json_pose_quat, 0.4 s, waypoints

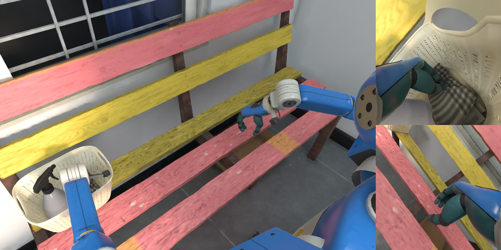R 487 -230 152, -10 -3 -99, 96 25 -10, 32, tips 15 23 125, 21 70 125, 4 70 125. L 744 339 23, 0 0 -100, -100 7 0, 0, tips 15 -37 125, 22 -50 126, 4 -49 124. Base. Camera 113 395 866, 53 -46 -71, -64 -77 2
{"right": {"position": [0.487, -0.230, 0.152], "rotation": [0.031, -0.613, -0.788, 0.041], "gripper": 0.032, "thumb": [0.015, 0.023, 0.125], "index": [0.021, 0.070, 0.125], "middle": [0.004, 0.070, 0.125]}, "left": {"position": [0.744, 0.339, 0.023], "rotation": [0.000, 0.681, -0.732, 0.002], "gripper": 0.000, "thumb": [0.015, -0.037, 0.125], "index": [0.022, -0.050, 0.126], "middle": [0.004, -0.049, 0.124]}, "base": [0.000, 0.000, 0.000]}

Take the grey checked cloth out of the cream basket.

{"right": {"thumb": [0.015, 0.023, 0.124], "middle": [0.004, 0.071, 0.125]}, "left": {"position": [0.742, 0.339, 0.045], "rotation": [0.001, 0.681, -0.732, 0.002], "thumb": [0.016, -0.051, 0.121], "index": [0.021, -0.042, 0.122], "middle": [0.004, -0.048, 0.124]}}
